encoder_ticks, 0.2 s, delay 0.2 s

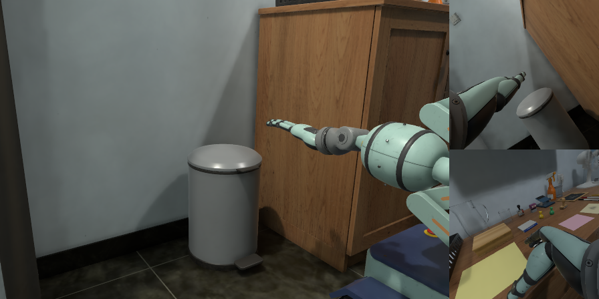R joints -8 75 54 122 76 -83 84, 447 -464 913, 55 51 -66, 67 -74 -1, 96, tips 15 -12 123, 21 106 124, 4 106 125, -13 107 122. L joints -20 16 1 113 4 -18 13, 481 283 437, 61 -2 -79, -79 1 -61, 28, tips 56 -104 74, 26 -140 101, 5 -154 102, -18 -145 97. Torso joints 77. Camera -208 974 720, 79 -54 -27, -56 -83 2
1961,2903,2665,3430,2915,1104,3000,96,15,-12,123,21,106,124,4,106,125,-13,107,122,1824,2226,2062,3335,2090,1845,2190,28,56,-104,74,26,-140,101,5,-154,102,-18,-145,97,77

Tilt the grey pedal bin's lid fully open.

1961,2903,2665,3430,2915,1104,3000,96,15,-12,123,21,106,124,4,106,125,-13,107,122,1830,2224,2059,3313,2090,1860,2189,28,56,-104,74,26,-143,98,5,-154,102,-18,-145,97,77
